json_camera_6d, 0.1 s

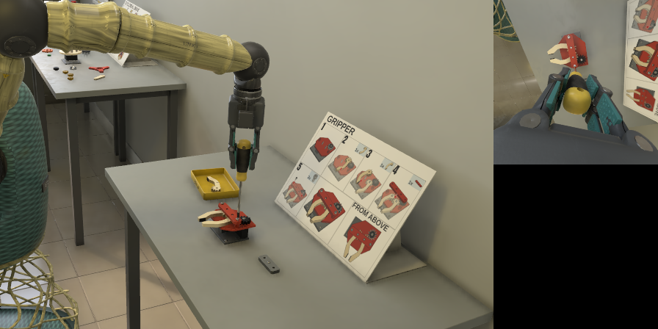R -9 -15 1331, -7 91 41, 100 7 2, 31. Base. Camera 769, 7 -91 -41
{"arm": {"position": [-0.009, -0.015, 1.331], "rotation": [0.012, -0.409, 0.913, 0.998, 0.066, 0.016], "gripper": 0.031}, "base": [0.000, 0.000, 0.000]}

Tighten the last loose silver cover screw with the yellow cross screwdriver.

{"arm": {"position": [-0.011, -0.018, 1.331], "rotation": [-0.299, -0.410, 0.862, 0.952, -0.064, 0.300], "gripper": 0.000}, "base": [0.000, 0.000, 0.000]}
